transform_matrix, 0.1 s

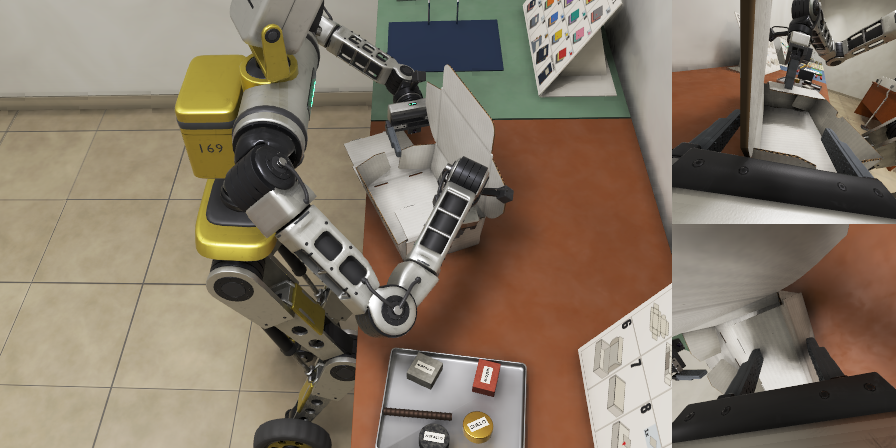R 368 -27 88, -11 37 -92, 25 -89 -39, 61. L 317 185 96, 26 -95 -14, -96 -27 1, 110. Base. Camera 298 -1066 1221, -11 67 -74, 99 8 -7
right matrix: 0.962 0.251 -0.106 0.368 0.272 -0.887 0.372 -0.027 -0.001 -0.387 -0.922 0.088; gripper: 0.061
left matrix: 0.044 -0.964 0.262 0.317 -0.133 -0.266 -0.955 0.185 0.990 0.008 -0.140 0.096; gripper: 0.110
base: 0.000 0.000 0.000

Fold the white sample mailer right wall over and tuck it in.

right matrix: 0.962 0.251 -0.106 0.368 0.272 -0.889 0.369 -0.027 -0.001 -0.384 -0.924 0.087
left matrix: 0.045 -0.964 0.261 0.316 -0.133 -0.265 -0.955 0.184 0.990 0.008 -0.140 0.097
